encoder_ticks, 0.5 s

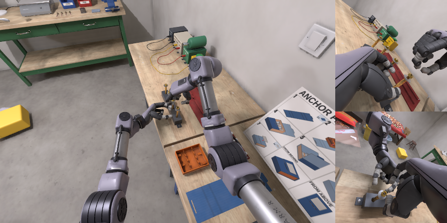R joints 58 2 66 38 -106 -55, 664 -190 932, 0 0 -100, 35 94 0, 15, tips 16 26 108, 23 67 110, 5 44 74, -11 40 66, -27 38 59. L joints 51 -16 38 71 -54 -1, 670 -152 877, -24 -96 -16, -97 25 0, 36, tips 15 -22 125, 23 -72 125, 5 -73 125, -11 -40 66, -27 -38 60. Torso joints 350. Base. Head -16 52. Camera 233 -20 1457, 60 -17 -78, -27 -96 0
2703,2074,2794,2478,846,1420,15,16,26,108,23,67,110,5,44,74,-11,40,66,-27,38,59,2624,1862,2480,2855,1429,2042,36,15,-22,125,23,-72,125,5,-73,125,-11,-40,66,-27,-38,60,350,0,0,2048,1870,2636

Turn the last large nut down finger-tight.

2675,2071,2830,2455,870,1468,10,16,27,108,23,64,108,5,44,74,-11,40,66,-27,38,59,2624,1852,2472,2852,1438,2037,27,15,-27,125,23,-68,125,5,-68,125,-12,-40,65,-27,-38,60,350,0,0,2048,1870,2636
